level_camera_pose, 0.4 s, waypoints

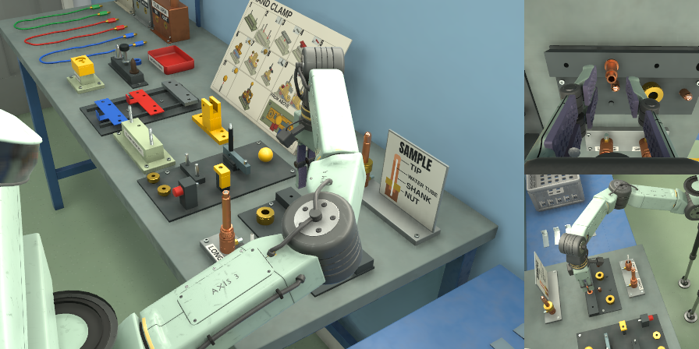R 109 668 935, 0 100 0, 54 0 -84, 32. Base. Camera 1633, 1 57 82, 100 -1 0
R527667484500600500554500416032 B500500500

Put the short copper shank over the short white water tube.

R527679484
